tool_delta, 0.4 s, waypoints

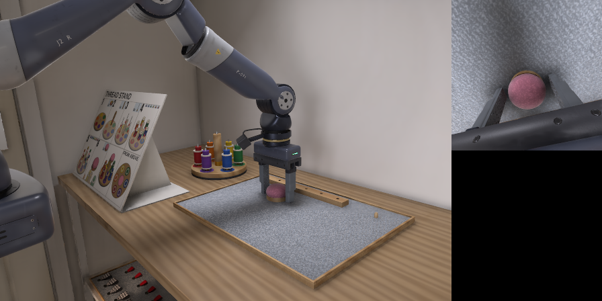R 108 310 781, 0 100 0, -61 0 79, 70. Base. Camera 333, -1 25 97, 100 5 0

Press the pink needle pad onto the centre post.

R500500500500500500451 B500501500
